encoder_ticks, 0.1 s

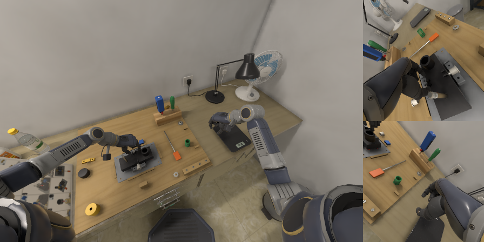R joints 49 36 -54 90 49 -78 -28, 524 -199 184, -1 1 -100, 76 65 0, 19, tips 15 23 125, 15 71 126, 6 43 74, -10 40 66, -21 39 59. L joints 66 67 -112 76 109 -44 -70, 465 256 81, 0 0 -100, -41 91 0, 20, tips 15 -23 124, 16 -71 126, 6 -43 74, -10 -40 66, -22 -39 60. Torso joints 671. Base. Head -2 50. Camera 110 -2 758, 64 -2 -77, -3 -100 0
2604,2458,1436,3071,2603,1160,1729,19,15,23,125,15,71,126,6,43,74,-10,40,66,-21,39,59,2798,2809,775,2914,3292,1545,1247,20,15,-23,124,16,-71,126,6,-43,74,-10,-40,66,-22,-39,60,671,0,0,2048,2026,2616

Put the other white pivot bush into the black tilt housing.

2604,2458,1436,3071,2602,1160,1729,19,15,23,125,15,71,126,6,43,74,-10,40,66,-21,39,59,2795,2795,774,2901,3289,1546,1237,19,15,-22,124,15,-71,126,6,-44,74,-10,-40,65,-21,-39,60,671,0,0,2048,2027,2616
